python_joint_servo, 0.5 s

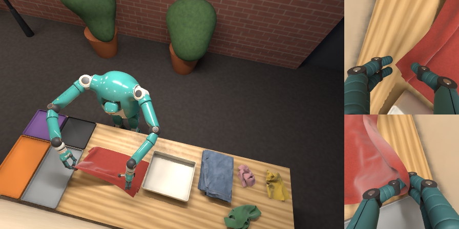R joints 78 48 -62 73 -93 50 -137, 666 -108 999, 48 48 -74, 88 -21 43, 0, tips 0 2 142, 12 1 147, -12 3 148. L joints 69 53 -57 65 -109 58 -133, 684 312 924, 51 -9 -85, -81 -38 -45, 33, tips 0 26 145, 12 -25 147, -12 -25 147. Torso joints 489. Base. Camera 843 622 2483, -48 -7 -87, -23 97 5
right.servo_j([1.368, 0.834, -1.076, 1.271, -1.615, 0.875, -2.388])
right.gripper.move(0.000)
right.move_thumb(0.000, 0.002, 0.142)
right.move_index(0.012, 0.001, 0.147)
right.move_middle(-0.012, 0.003, 0.148)
left.servo_j([1.213, 0.928, -0.987, 1.129, -1.901, 1.013, -2.321])
left.gripper.move(0.033)
left.move_thumb(0.000, 0.026, 0.145)
left.move_index(0.012, -0.025, 0.147)
left.move_middle(-0.012, -0.025, 0.147)
torso.move(0.489)
base.move(0.000, 0.000, 0.000)

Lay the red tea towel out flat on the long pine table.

right.servo_j([1.366, 0.835, -1.075, 1.272, -1.614, 0.873, -2.389])
right.move_thumb(0.000, 0.019, 0.131)
right.move_index(0.012, -0.021, 0.134)
right.move_middle(-0.012, -0.020, 0.135)
left.servo_j([1.240, 1.047, -0.925, 1.322, -1.793, 1.218, -1.993])
left.move_thumb(0.000, 0.026, 0.146)
